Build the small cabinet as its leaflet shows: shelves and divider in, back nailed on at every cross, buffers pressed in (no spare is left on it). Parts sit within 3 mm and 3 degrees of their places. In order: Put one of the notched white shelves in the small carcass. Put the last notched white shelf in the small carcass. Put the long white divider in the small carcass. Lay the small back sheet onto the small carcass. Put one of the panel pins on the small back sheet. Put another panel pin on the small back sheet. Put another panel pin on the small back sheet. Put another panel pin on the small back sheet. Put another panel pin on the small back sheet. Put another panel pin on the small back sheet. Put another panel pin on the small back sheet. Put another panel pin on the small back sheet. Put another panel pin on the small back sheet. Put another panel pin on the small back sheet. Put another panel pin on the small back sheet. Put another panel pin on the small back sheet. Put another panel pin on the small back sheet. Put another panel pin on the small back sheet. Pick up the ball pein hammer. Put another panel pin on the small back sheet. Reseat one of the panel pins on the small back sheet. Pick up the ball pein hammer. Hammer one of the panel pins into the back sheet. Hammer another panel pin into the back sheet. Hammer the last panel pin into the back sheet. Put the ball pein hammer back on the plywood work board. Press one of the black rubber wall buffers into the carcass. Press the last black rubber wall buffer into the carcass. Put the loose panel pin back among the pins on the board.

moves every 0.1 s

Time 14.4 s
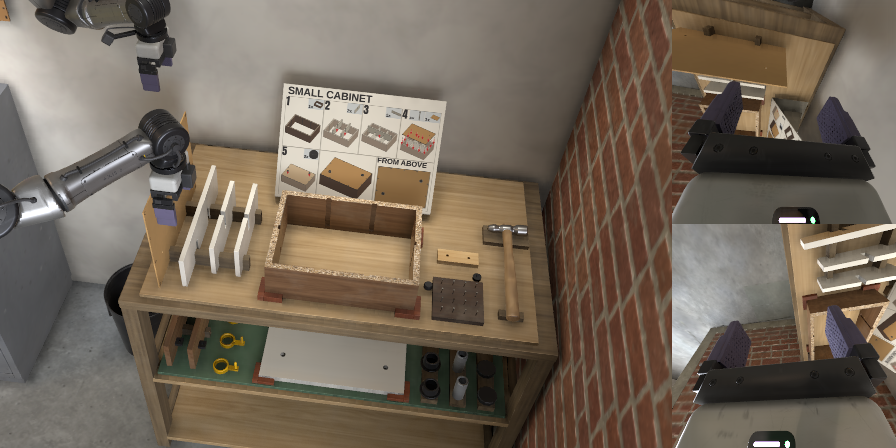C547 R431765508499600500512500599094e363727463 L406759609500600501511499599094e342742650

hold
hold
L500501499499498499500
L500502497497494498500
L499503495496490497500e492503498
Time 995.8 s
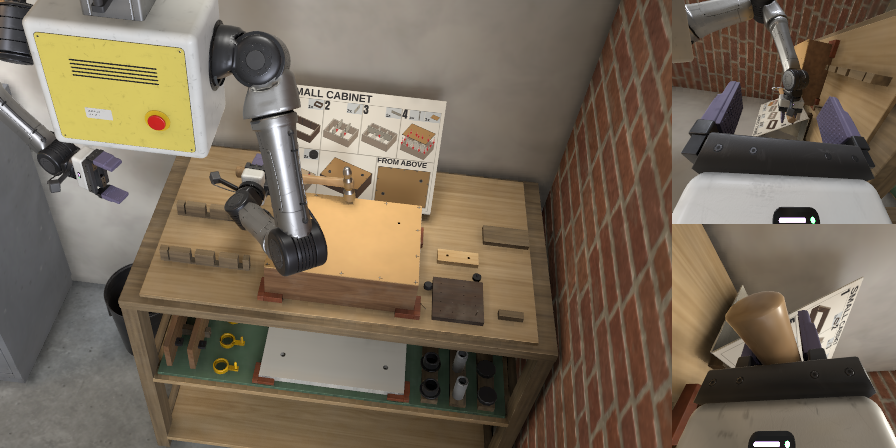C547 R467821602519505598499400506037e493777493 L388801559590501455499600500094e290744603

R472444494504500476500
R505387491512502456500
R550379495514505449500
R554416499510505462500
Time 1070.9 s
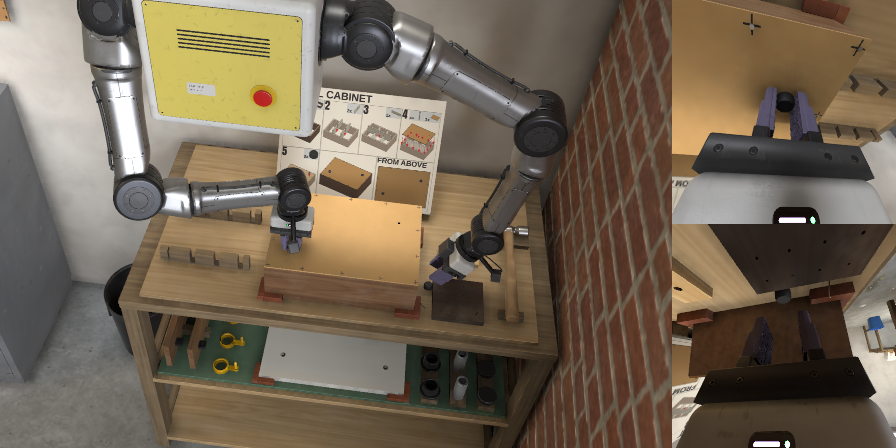C547 R576836529451587506488500401034e608715525 L488824536500600500401500511020e410767520

L500497500
hold
hold
hold
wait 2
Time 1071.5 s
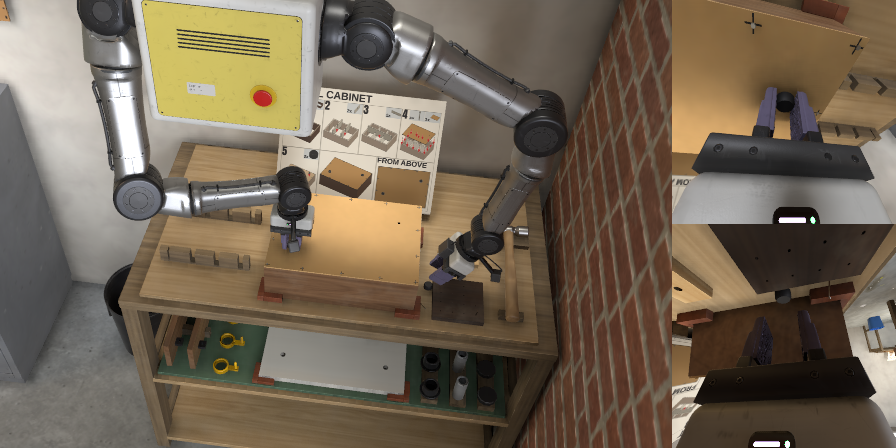C547 R576836529451587506488500401034e608716525 L489823536499600500401499511020e410767520

L500500500
hold
hold
hold
L500500500500500500514
L500500500500500500508
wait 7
L500499500
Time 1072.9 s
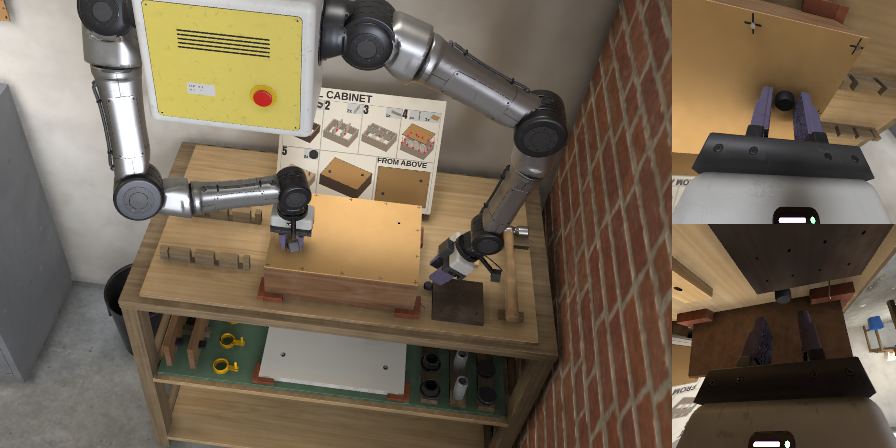C547 R576836529451587506488500401034e608716525 L489823536499600500401499511028e410767520

L500499500500500500472
hold
hold
hold
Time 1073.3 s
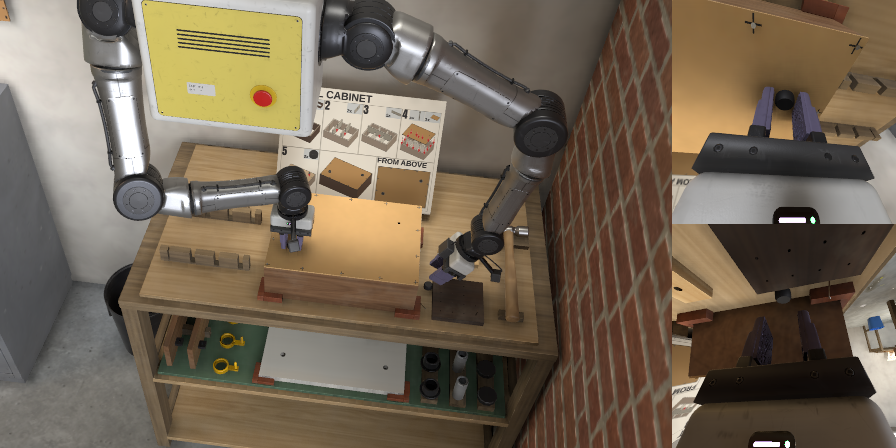C547 R576836529451587506488500401034e608716525 L489823536499600500401500511022e410767520

hold
hold
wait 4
L500497500
L500494500
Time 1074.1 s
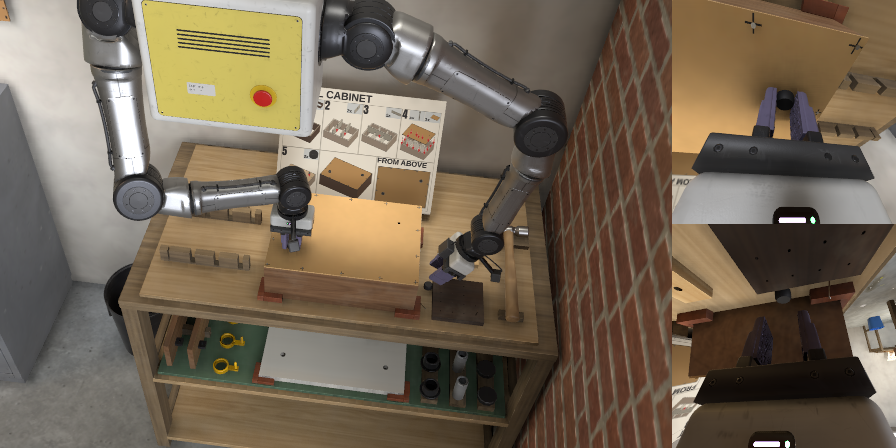C547 R576836529451587506488500401034e608716525 L489823536499600500401499511020e410767520

L500492500
L500492500
hold
hold
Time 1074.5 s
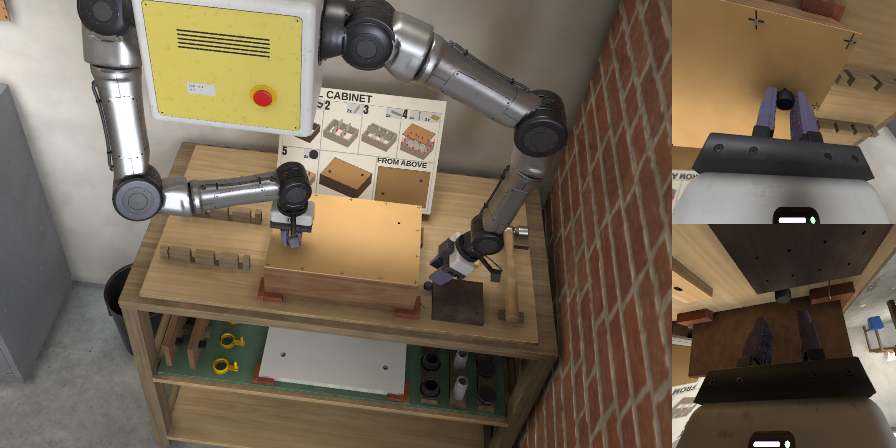C547 R576836529451587506488500401034e608716525 L489820537500600500401500511020e410767519

L500502500
L500504500
L500504500
hold
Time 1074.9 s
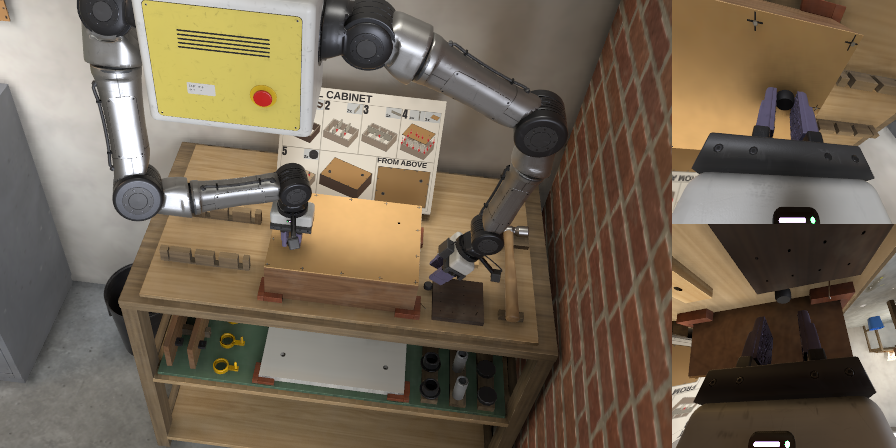C547 R576836529451587506488500401034e608716525 L488821536499600500401499511020e410767519

hold
hold
L500501500
L500502500
L500503500
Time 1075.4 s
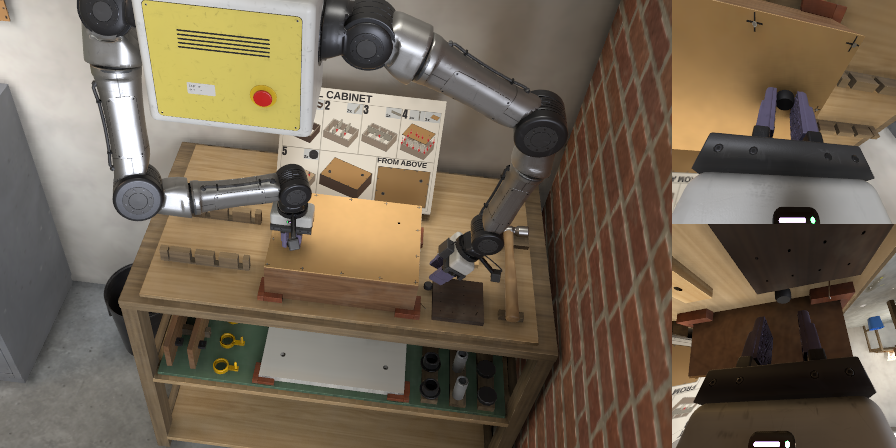C547 R576836529451587506488500401034e608716525 L488822536499600500401499511020e410767519

L500503500
L500503500
L500503500
L500503500
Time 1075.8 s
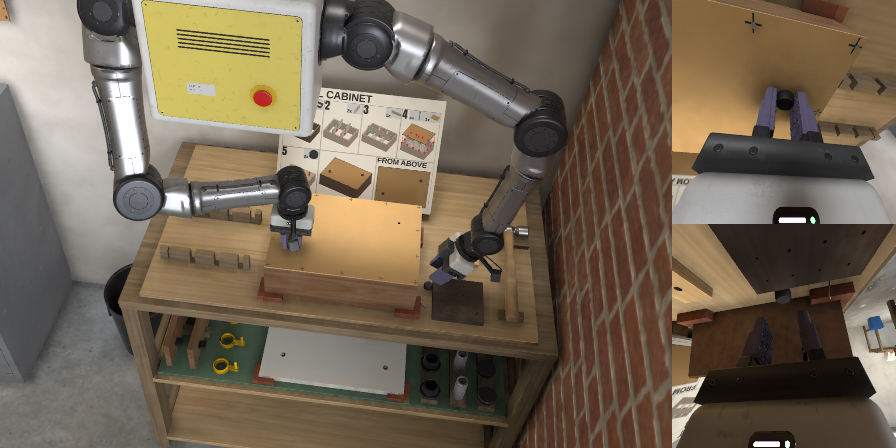C547 R576836529451587506488500401034e608716525 L488823536499600500401499511020e410767519

L500504500
L500504500
hold
L500504500
L500505500
hold
L499506500
hold
L499507500
L499508500
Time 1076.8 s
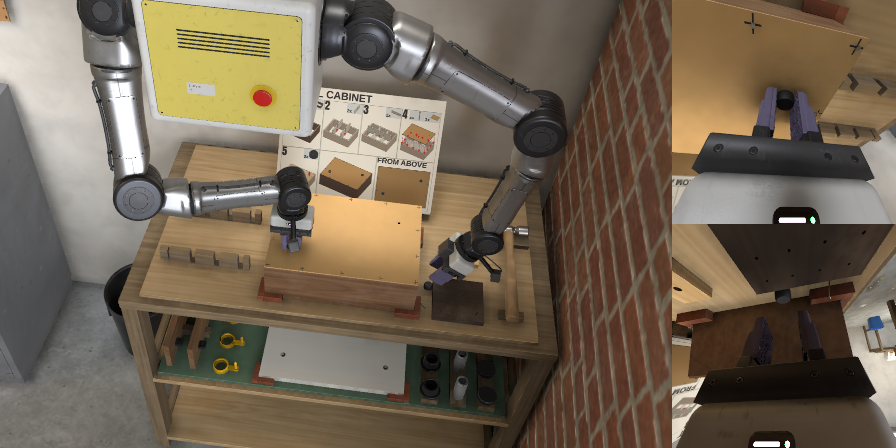C547 R576837529451587506488500401034e608716525 L488823536500600500401500511020e410767519

L500500500
hold
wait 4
L500502500
L500505500
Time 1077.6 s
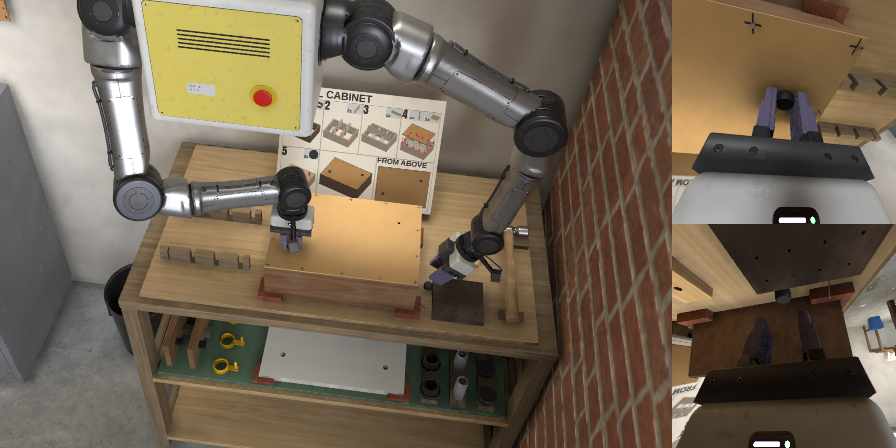C547 R576836529451587506488500401034e608715525 L488823536500600500401500511020e410767519

L500508500
hold
L500509500
L500508500
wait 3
L500507500
hold
hold
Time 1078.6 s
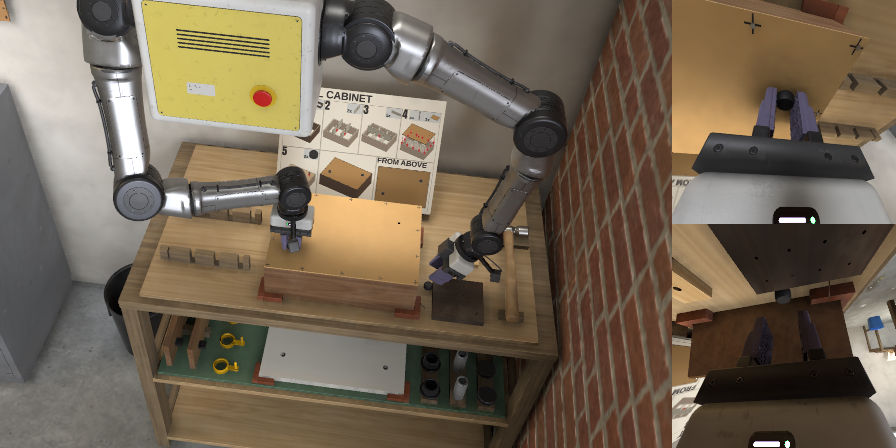C547 R576837529451587506488500401034e608716525 L488823536500600499401500511020e410767519

hold
hold
hold
hold
hold
hold
hold
hold
hold
L500505500
L500504500
hold
hold
hold
hold
hold
L500503500
L500502500
hold
hold
hold
hold
hold
L500501500
L500500500
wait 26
L500499500
hold
hold
hold
hold
hold
hold
hold
L501500500500500500516
hold
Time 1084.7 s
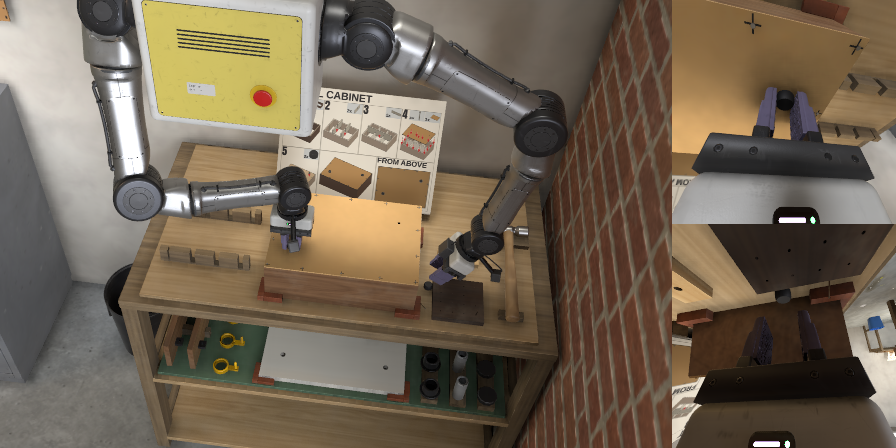C547 R576836529451587506488500401034e608715525 L488823536500600500401500511020e410767519

hold
L500500500
hold
hold
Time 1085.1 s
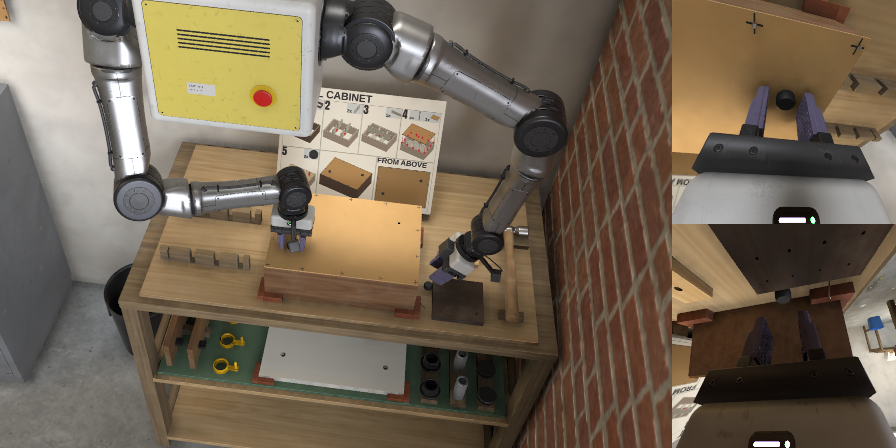C547 R576836529451587506488500401034e608716525 L489823536500600500401500511036e410767519

hold
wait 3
L500493500
L500485500
L498478497
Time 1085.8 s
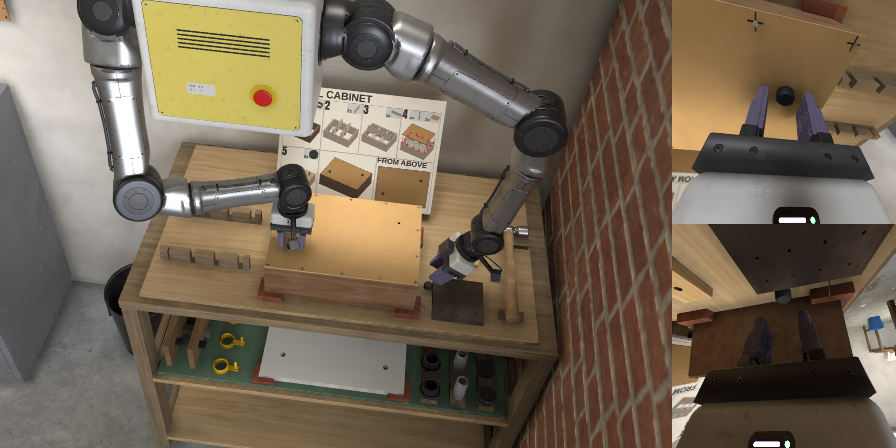C547 R576836529451587506488500401034e608716525 L489820536500600500401500511036e410767518

L494475493
L491474489
L489475487
L488475486e488496490
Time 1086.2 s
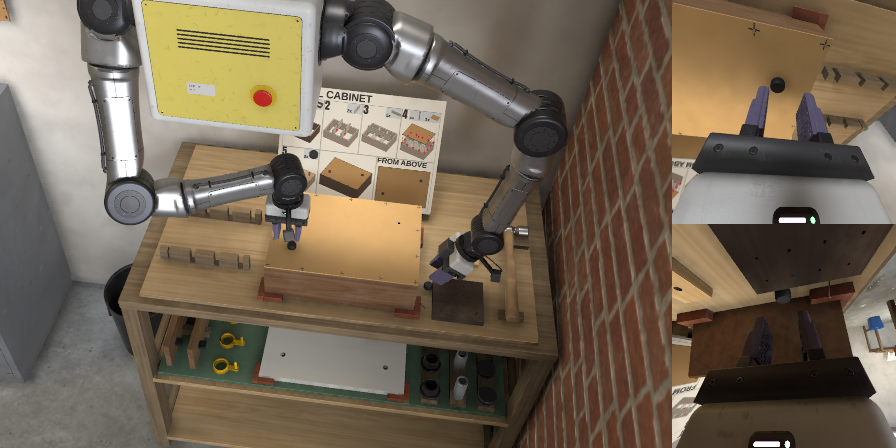C547 R576836529451587506488500401034e608716525 L485810533500600499401500511036e406765514

L488476486
L490480488
L493487492
L497493496
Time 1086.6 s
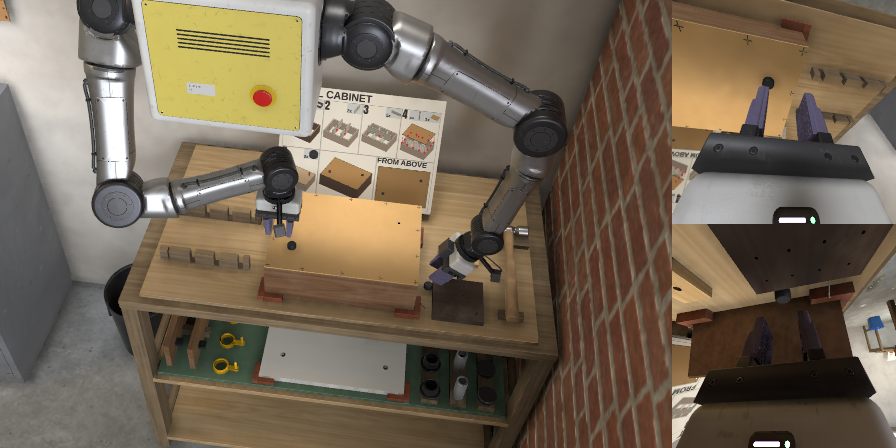C547 R576836529451587506488500401034e608716525 L481802528500600500401500511036e402764510

hold
hold
hold
R499501500
R497503500
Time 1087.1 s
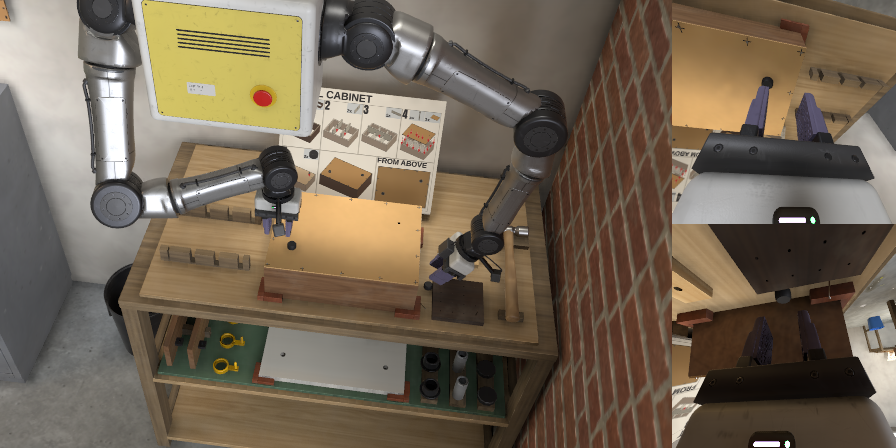C547 R576837529451587506488500401034e608716525 L481801528500600500401500511036e402763510

R496504500500500501500
R496505500
R496505501500500501500
R495504501
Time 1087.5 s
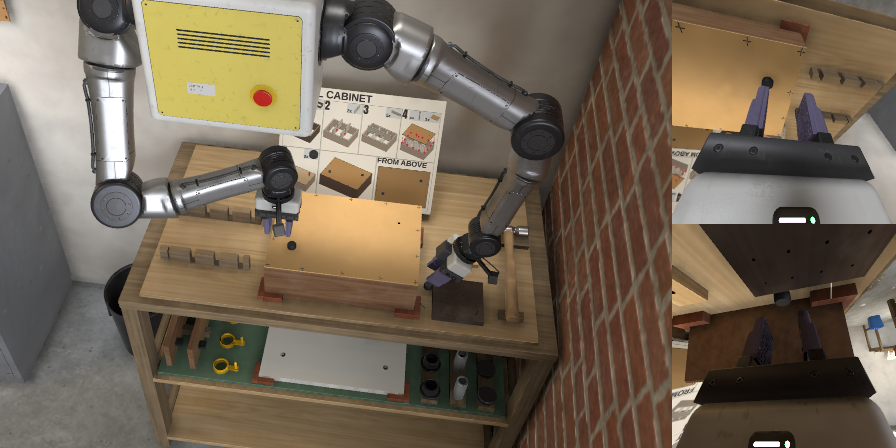C547 R574838529450586506488500401034e607718525 L481801528500600500401500511036e402763510

R495504500500500501500
R496504500
R496504500500500501500
R496504501
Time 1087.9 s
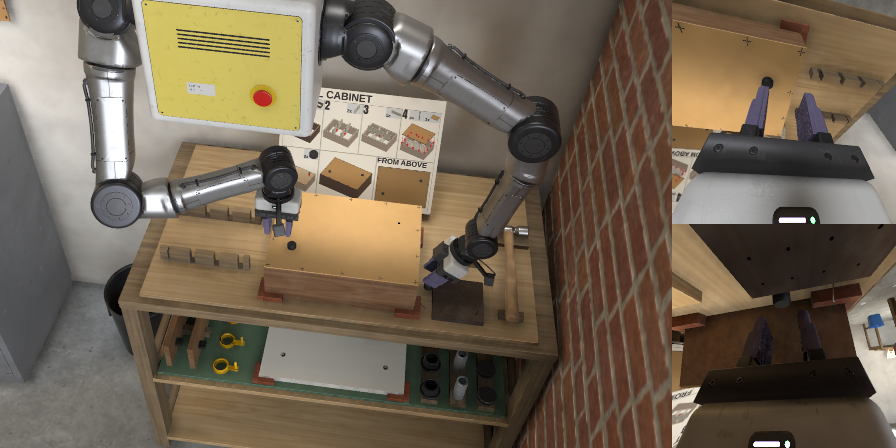C547 R573840529449586506488500401034e606720525 L481801528500600500401500511036e402763510

R496505500500500501500
R496505500
R497503500
hold
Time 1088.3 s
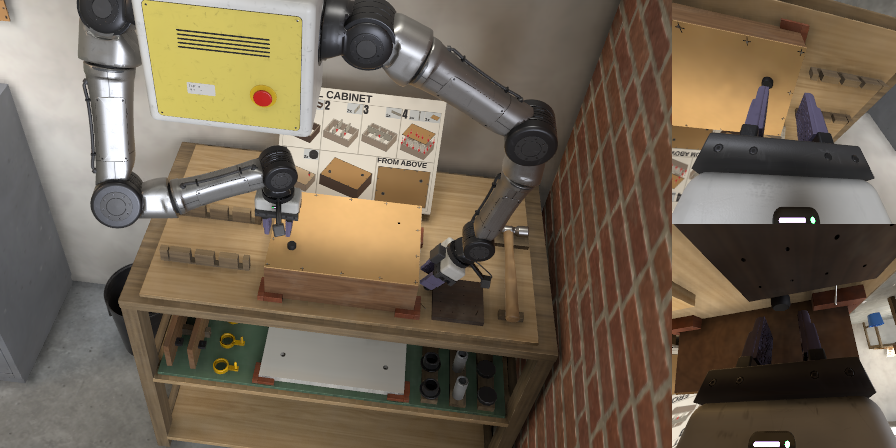C547 R571842529448585506488500401034e605722525 L481801528500600500401500511036e402763510

hold
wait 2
R500501500
R499502500
R499504500
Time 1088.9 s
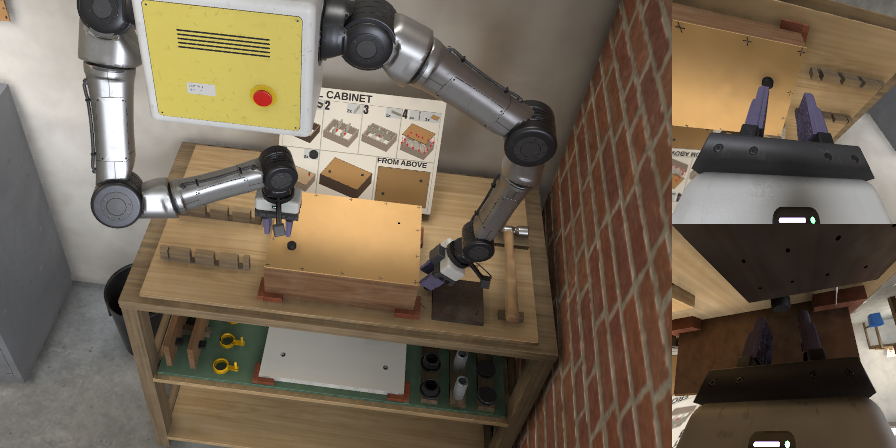C547 R571842529448585506488500401034e604722525 L481801528500600500401500511036e402763510

R499505500
R499506501
R499506501
R499506500
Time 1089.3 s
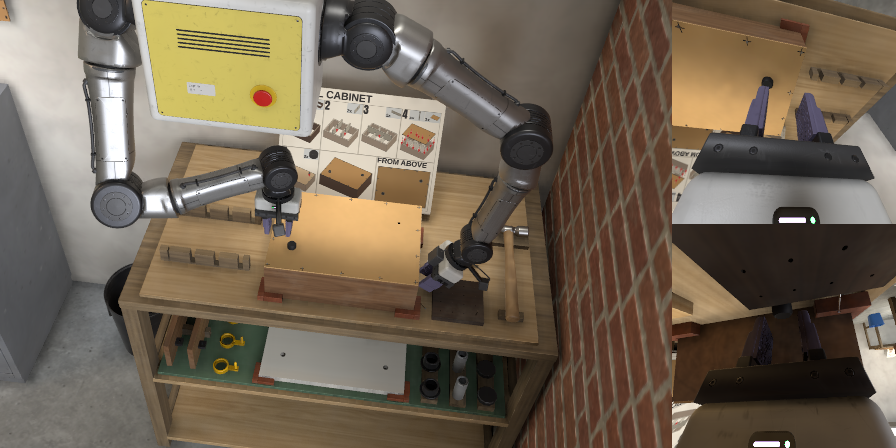C547 R570845530448585506488500401034e603724525 L481801528500600500401500511036e402763510

R499505500
R498505500
R499504500
hold
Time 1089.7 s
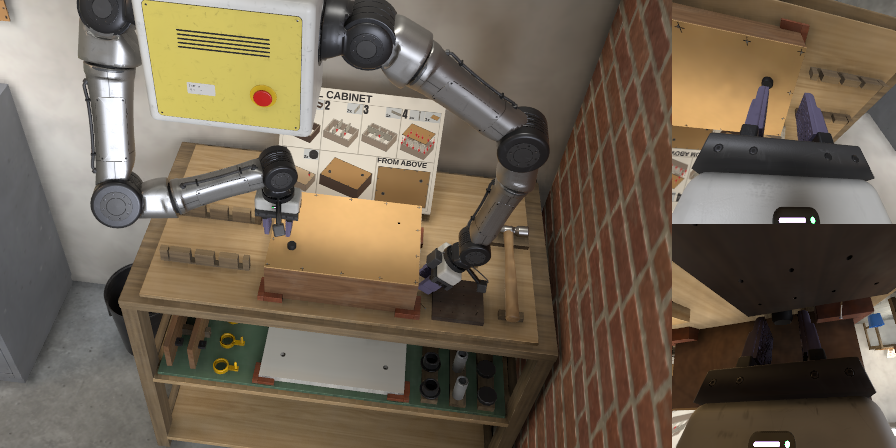C547 R570847530448585506488500401034e602726525 L481801528500600500401500511036e402763510

R500500500
hold
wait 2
R500500500500500500466
hold
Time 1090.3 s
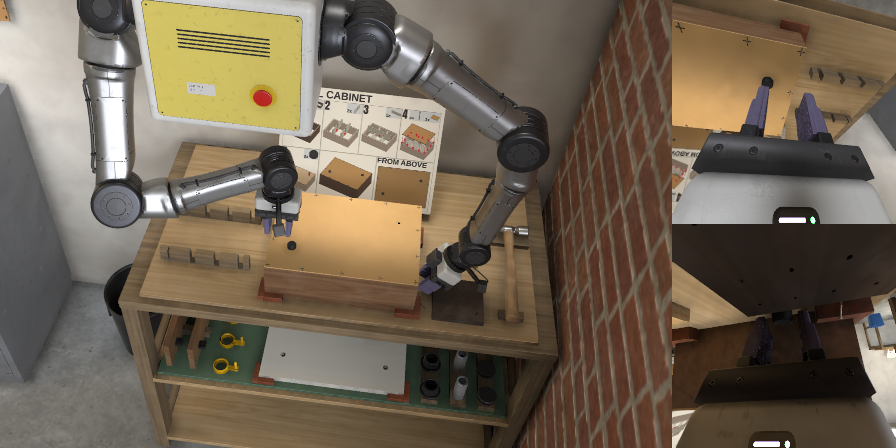C547 R570847530448585506488500401033e602726525 L481801528500600500401500511036e402763510

hold
hold
hold
hold
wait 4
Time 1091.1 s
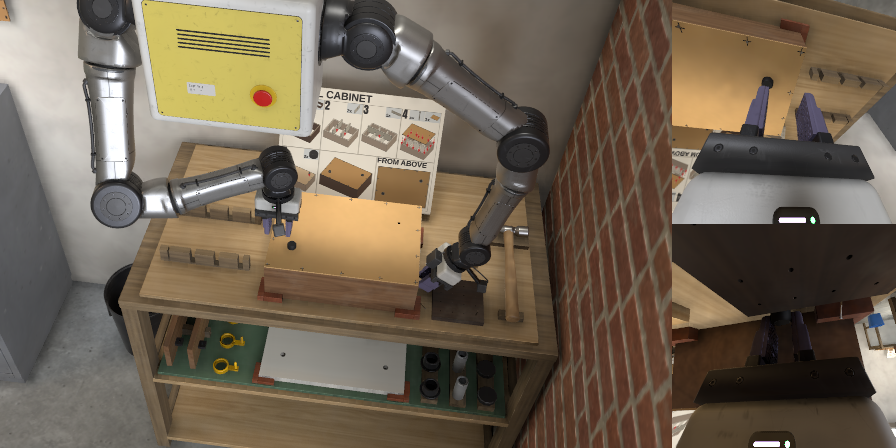C547 R570847530448585506488500401020e602726525 L481801528500600500401500511036e402763510

R501494500
R502486500
R506478499
R508474499
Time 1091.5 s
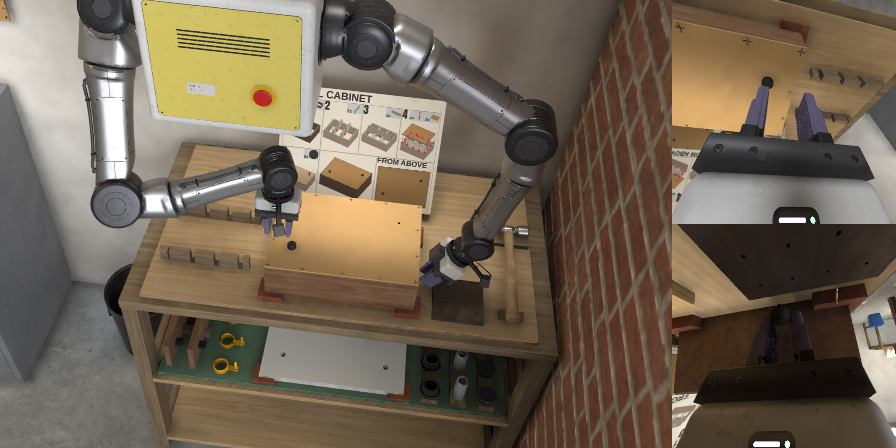C547 R571842530448585506488500401020e605721525 L481801528500600500401500511036e402763510

R508473499500499501500
R507474499500497501500
R504476500500494501500
R501479501500491500500
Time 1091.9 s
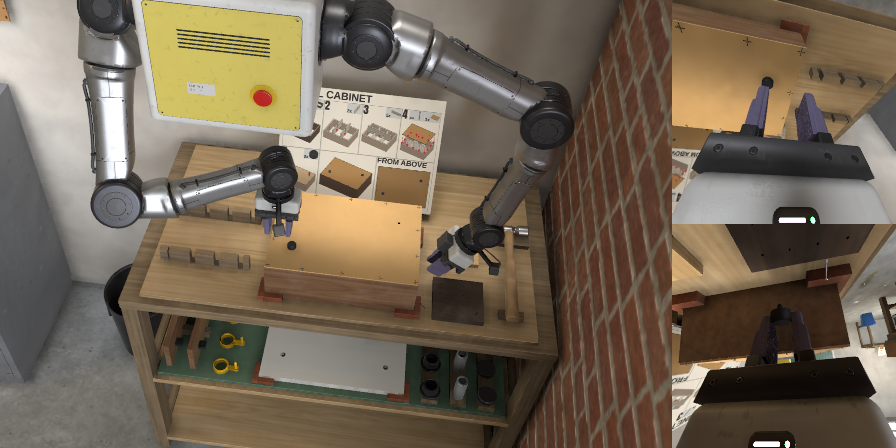C547 R574830529448585503494500400020e610711525 L481801528500600500401500511036e402763510

R499480502501490500500
R499481502500489500500
R500481502500489500500
R500481503500489500500
